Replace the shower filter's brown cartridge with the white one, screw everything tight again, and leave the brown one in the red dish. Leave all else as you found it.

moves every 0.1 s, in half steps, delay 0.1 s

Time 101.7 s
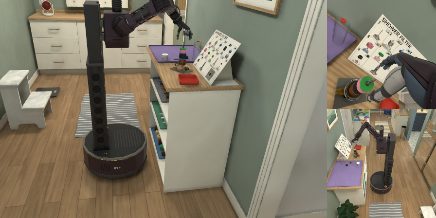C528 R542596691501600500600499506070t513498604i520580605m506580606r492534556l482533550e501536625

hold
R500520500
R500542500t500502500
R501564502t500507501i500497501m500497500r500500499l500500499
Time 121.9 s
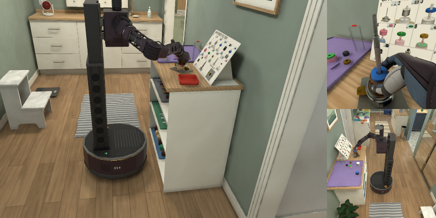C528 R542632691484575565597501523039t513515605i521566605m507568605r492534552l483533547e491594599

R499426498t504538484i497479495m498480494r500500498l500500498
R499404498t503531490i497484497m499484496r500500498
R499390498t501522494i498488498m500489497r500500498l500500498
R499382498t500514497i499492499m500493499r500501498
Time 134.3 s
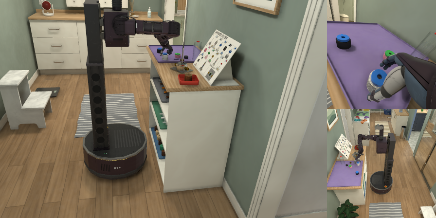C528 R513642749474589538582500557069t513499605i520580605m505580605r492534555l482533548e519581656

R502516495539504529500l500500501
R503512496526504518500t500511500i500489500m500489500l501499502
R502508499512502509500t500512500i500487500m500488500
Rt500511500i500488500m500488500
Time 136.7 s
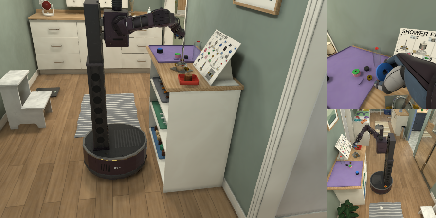C528 R535596706481576562596500529018t512523604i520554606m505554605r492535548l482534543e499552608

R542452419498510501500t501499500i500503499m500504500r500499505l500499504
R533478436498506501500l500499503
R522502458r500500502
R511516478t500498500i500502500r500500502
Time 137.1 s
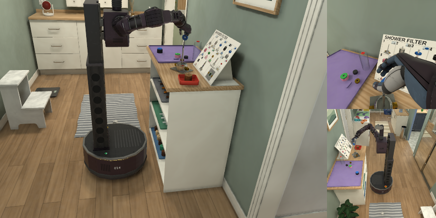C528 R542590692484577562597501523022t513522604i520557605m505557605r492534553l482533548e492553600

R499500503l501500501
Rr500500502l501500501
Rl500500501
Rl500500502
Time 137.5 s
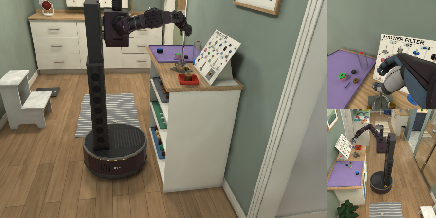C528 R542590692484577562597501523025t512521604i520558605m505558605r492534555l482533549e492553600

hold
hold
hold
hold
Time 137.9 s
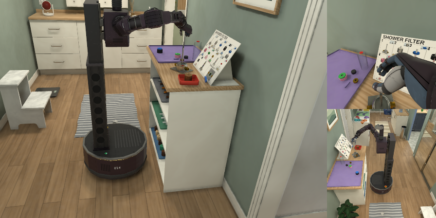C528 R542590692484577562597501523025t512520604i520558605m505558605r492534555l482533550e492553600

hold
hold
hold
hold
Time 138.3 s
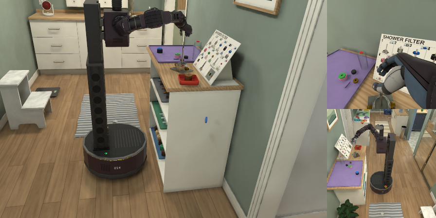C528 R542590692484577562597501523025t512520604i520558605m505558605r492534555l482533550e492553600

hold
hold
hold
hold
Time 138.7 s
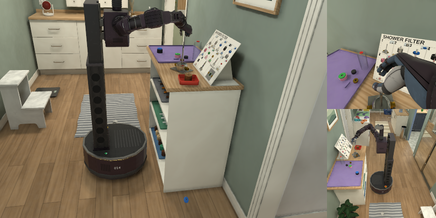C528 R542590692484577562597501523025t512520604i520558605m505558605r492534555l482533550e492553600

hold
hold
hold
hold
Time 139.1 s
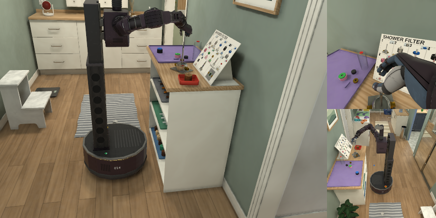C528 R542590692484577562597501523025t512520604i520558605m505558605r492534555l482533550e492553600

hold
hold
hold
hold
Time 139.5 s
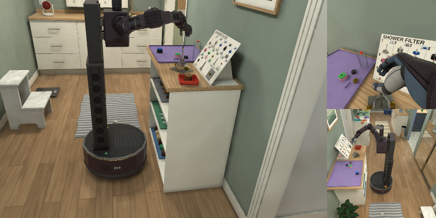C528 R542590692484577562597501523025t512520604i520558605m505558605r492534555l482533550e492553600

hold
hold
hold
hold
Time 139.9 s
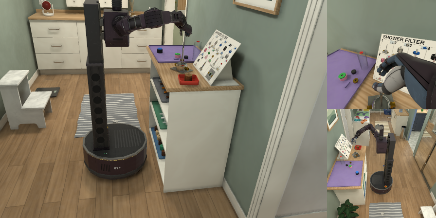C528 R542590692484577562597501523025t512520604i520558605m505558605r492534555l482533550e492553600

hold
hold
hold
hold
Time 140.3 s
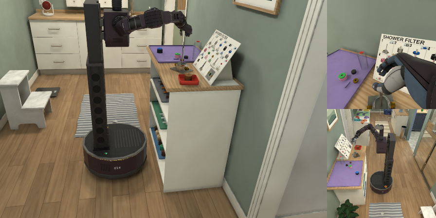C528 R542590692484577562597501523025t512520604i520558605m505558605r492534555l482533550e492553600

hold
hold
hold
hold
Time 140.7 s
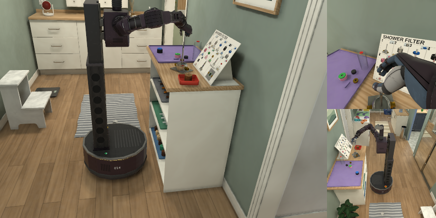C528 R542590692484577562597501523025t512520604i520558605m505558605r492534555l482533550e492553600

hold
hold
hold
hold
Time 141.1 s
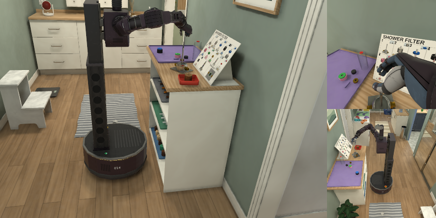C528 R542590692484577562597501523025t512520604i520558605m505558605r492534555l482533550e492553600

R494498506t500498500i500502500m500502500
R476498518500498500500t500497500i500503500m500503500
R455496534496492500500t500494500i500506500m500507500
R427496554488478502500t500492500i500508500m500508500
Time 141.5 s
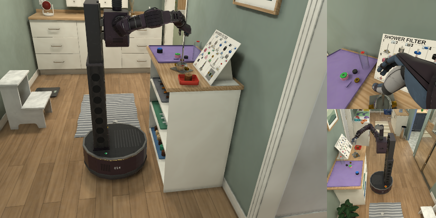C528 R538590695483577561597501525030t512518604i520561605m505561605r492534555l482533550e492552601

R407494571480464505500t500494500i500505500m500506500e524456546
R398494580470450508500t500490500i500510500m500509500
R399494582464438509500t500495500i500505500m500504500
R398494584461432508500t500488500i500512500m500512500
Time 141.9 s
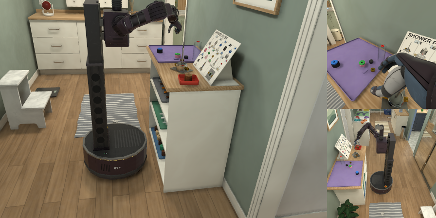C528 R518589709464586537584513553050t512508604i520571605m505570605r492534555l482533550e499543614

R396494585461432508500t500496500i500504500m500504500
R395494586461432508500t501489500i500511500m500511500
R394494585462434510500e532470652
R393496583466442510500e516474651
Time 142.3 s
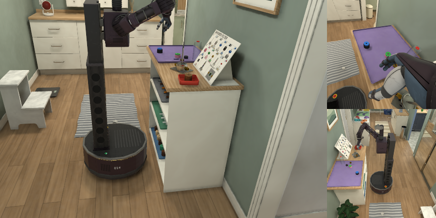C528 R497589724452587492551535579070t513498605i520581605m505580605r492534555l482533550e507535641

R395496579474454507500e500480640
R413498562486472503500
R437498542494488501500
R468500520
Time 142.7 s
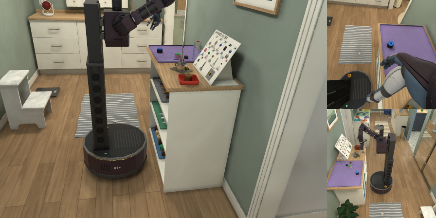C528 R479588736454584470531547583074t513496604i520583605m505583605r492534555l482533550e506532663

R488500507
hold
hold
B500500502
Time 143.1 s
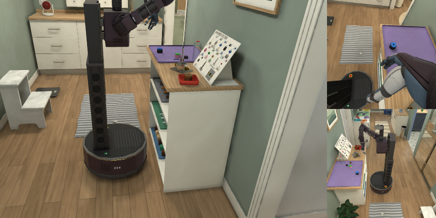C528 R478588737453583471532547583075t513496604i520583605m505583605r492534555l482533550e506531664

B500500506
B500500512
B500500520
B500500527
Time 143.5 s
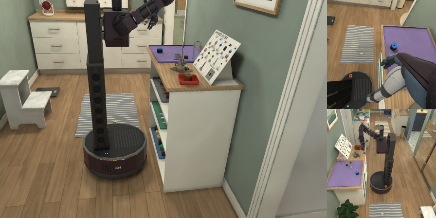C528 R476588739454583469529547584075t513496604i520583605m505583605r492534555l482533550e507532667

B500500533
B500500539
B500500545
B500500550
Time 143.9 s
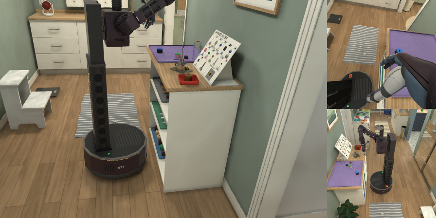C528 R471588746458583464519547586075t513496604i520583605m505583605r492534555l482533550e509532678

B500500556
B500500562
B500500566
B500500569
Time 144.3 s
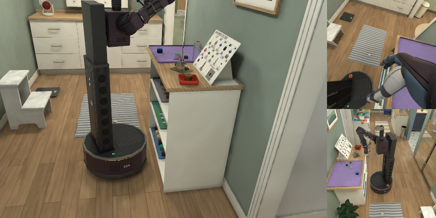C528 R460588755466583457503547588075t513496604i520583605m505583605r492534555l482533550e510532695

B500500574
B500500577
B500500579
B500500581
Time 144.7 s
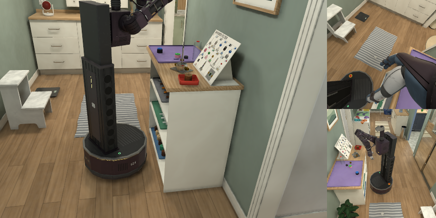C528 R444588763476583450482547587075t513496604i520583605m505583605r492534555l482533550e507532716

B500500583
B500500583
B500500584
B500500585
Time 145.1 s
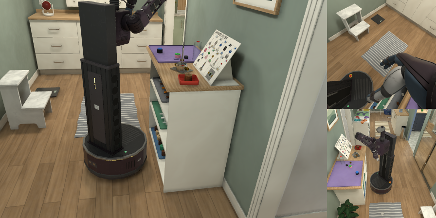C528 R425588767490583446461547579075t513496604i520583605m505583605r492534555l482533550e498532738

B500500584
B500500582
B500500581
B500500579
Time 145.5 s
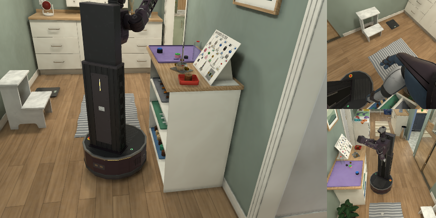C528 R406588767504583445442547567075t513496604i520583605m505583605r492534555l482533550e483532757

B500500575
B500500573
B500500568
B500500564
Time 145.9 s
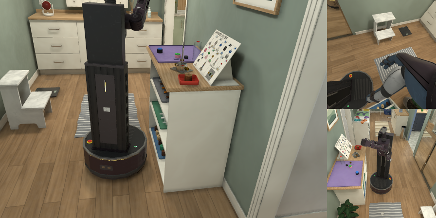C528 R390588763516583447429547553075t513496604i520583605m505583605r492534555l482533550e468532770

B500500560
B500500555
B500500550
B500500544
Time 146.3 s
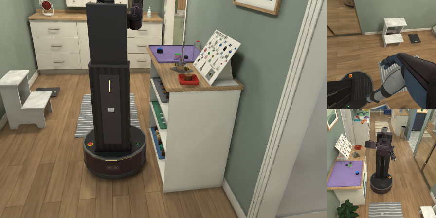C528 R378588757524583451421547540075t513496604i520583605m505583605r492534555l482533550e454532778

B500500537
B500500531
B500500524
B500500517
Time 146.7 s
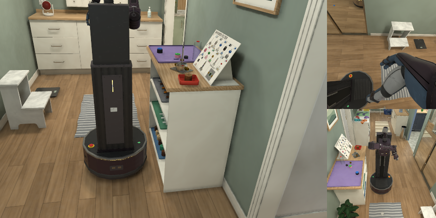C528 R372588753529583453418547532075t513496604i520583605m505583605r492534555l482533550e445532781

B500500511
hold
hold
hold
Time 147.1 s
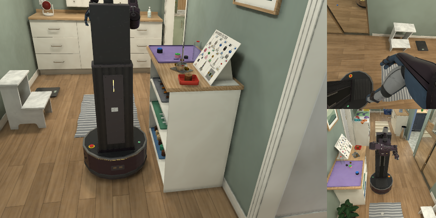C528 R371588752530583454417547530075t513496604i520583605m505583605r492534555l482533550e443532781

B503502503
B510510510
B520520520
B529530529
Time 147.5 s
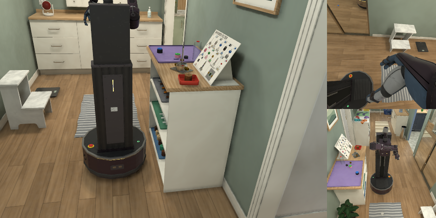C528 R365588753531584455416546528075t513496604i520583605m505583605r492534555l482533550e435531785

B536537537
B540542541
B541542541
B540541539
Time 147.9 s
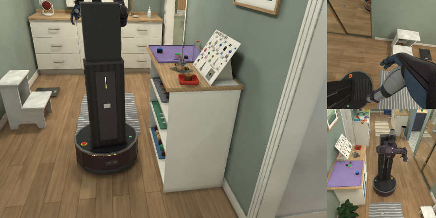C528 R336588760537583459413547518075t513496604i520583605m505583605r492534555l482533550e404532799

B535536535
B527528528
B518518518
B507507507
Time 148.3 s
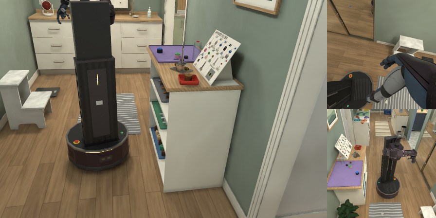C528 R315589762540583462412547510075t513496604i520583605m505583605r492534555l482533550e380531806

hold
hold
hold
hold
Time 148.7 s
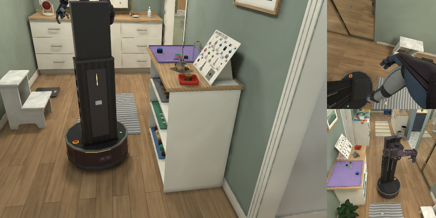C528 R316588761540584462412546510075t513496604i520583605m505583605r492534555l482533550e380531806

hold
hold
hold
hold
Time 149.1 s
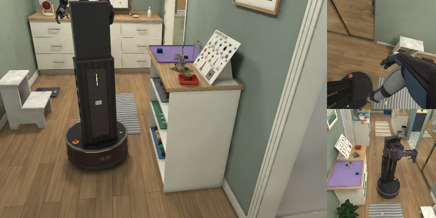C528 R316588762540583462412547510075t513496604i520583605m505583605r492534555l482533550e379532806

R499504498
R499510498e500510500
R499516498e500518500
R499522498e500526500
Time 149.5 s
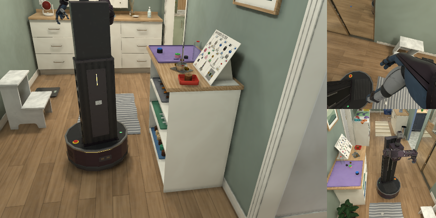C528 R316590762540583462412547510075t513496604i520583605m505583605r492534555l482533550e379533807

R499528498e500530500
R499538498e500536500
R499544498e500542500
R499550498e500546500
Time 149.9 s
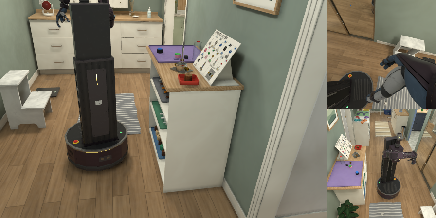C528 R316597762540583462412547510075t513496604i520583605m505583605r492534555l482533550e379540807

R499554498e498550501
R499552498e498550501
R499548498e500548500
R501548497e500548500
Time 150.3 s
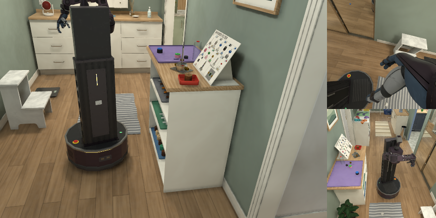C528 R315608762540583462412547510075t513496604i520583605m505583605r492534555l482533550e379550807

R501550497e500548500
R499548498e500548500
R499546498e500546500
R499546498e500546500
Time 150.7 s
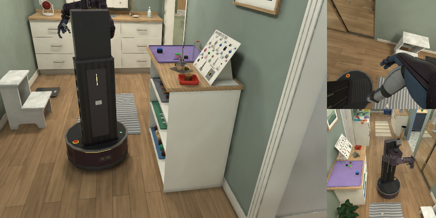C528 R316618762540583462412547510075t513496604i520583605m505583605r492534555l482533550e379560807

R499548498e500548500
R499548498e500548500
R499546498e500546500
R499542498e500544500
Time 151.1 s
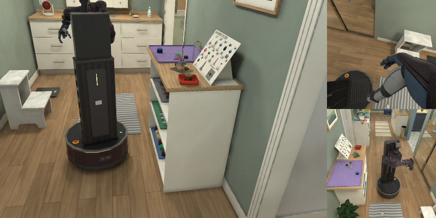C528 R316627762540583462412547510075t513496604i520583605m505583605r492534555l482533550e379569807

R499542498e500544500
R499546498e500546500
R499546498e500546500
R501544497e500546500
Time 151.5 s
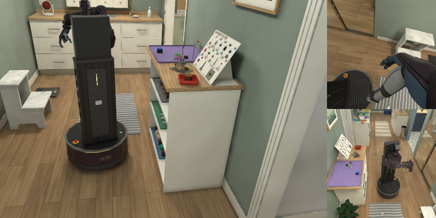C528 R315636762540583462412547510075t513496604i520583605m505583605r492534555l482533550e379578807

R501542497e502544499
R500546500e500546500
R500546500e500546500
R499546498e500546500
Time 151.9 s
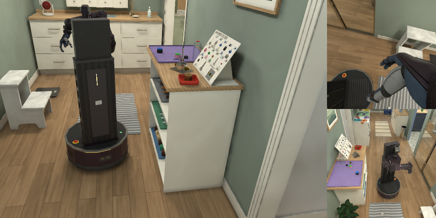C528 R316645762540583462412547510075t513496604i520583605m505583605r492534555l482533550e379588807

R499548498e500548500
R499550498e500548500
R499546498e500546500
R499544498e500546500
